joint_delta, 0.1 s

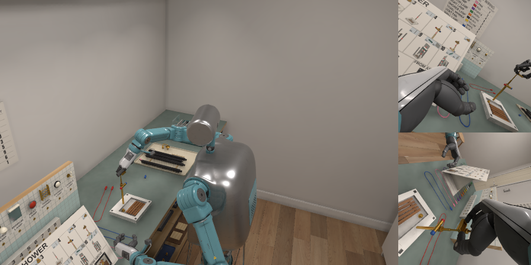R joints 92 18 -72 97 68 -66 -20, 541 46 231, 46 -4 -89, 3 100 -3, 15, tips 16 26 107, 17 66 108, 6 44 68. L joints -29 15 38 126 101 -53 11, 348 303 111, 36 -89 -26, -93 -38 0, 31, tips 15 -23 125, 21 -70 125, 4 -70 125. Torso joints 251. Base. Camera -210 1093 1125, 28 -85 -46, -94 -34 6

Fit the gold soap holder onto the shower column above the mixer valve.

R495500497502495503501497t501501499i500496499m500500500 L500500500500500500500499t500500500i500500500m500500500 B500500500
